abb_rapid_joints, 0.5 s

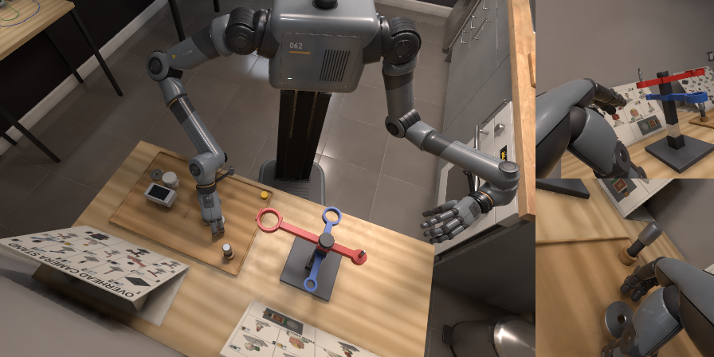R joints 0 69 -44 114 17 -35 51, 470 -292 32, 0 0 -100, 98 22 0, 71, tips 17 3 124, 28 90 125, 6 90 125, -13 40 67. L joints 7 19 39 95 93 -96 -43, 495 353 209, 15 -73 -67, -68 41 -61, 96, tips 17 13 122, 29 -106 123, 6 -107 125, -18 -107 121. Torso joints 748. Base. Camera 842 -93 976, -51 -3 -86, -8 100 1
T_ROB_R: MoveAbsJ [0.0,68.6,-43.7,113.6,17.1,-34.7,51.1], vmax, fine, tool0;
T_ROB_R: g_MoveTo 71.2;
T_ROB_R: Set_thumb [16.8,2.5,123.7];
T_ROB_R: Set_index [27.5,90.1,124.6];
T_ROB_R: Set_middle [5.6,90.4,124.8];
T_ROB_R: Set_ring [-13.1,40.3,66.8];
T_ROB_L: MoveAbsJ [6.7,18.8,38.8,94.6,93.2,-96.2,-43.2], vmax, fine, tool0;
T_ROB_L: g_MoveTo 96.0;
T_ROB_L: Set_thumb [16.9,12.7,121.9];
T_ROB_L: Set_index [29.1,-106.0,123.5];
T_ROB_L: Set_middle [5.6,-106.9,124.6];
T_ROB_L: Set_ring [-18.0,-107.0,121.0];
Set_torso [748.0];
Set_base [0.0,0.0,0.0];

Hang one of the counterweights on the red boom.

T_ROB_R: MoveAbsJ [-0.1,67.2,-44.0,112.0,16.2,-34.0,50.9], vmax, fine, tool0;
T_ROB_R: g_MoveTo 62.7;
T_ROB_R: Set_thumb [16.8,7.5,123.7];
T_ROB_R: Set_index [26.5,85.1,124.6];
T_ROB_R: Set_middle [5.6,85.5,124.8];
T_ROB_R: Set_ring [-13.1,40.3,67.1];
Set_base [-0.1,-0.1,0.0];
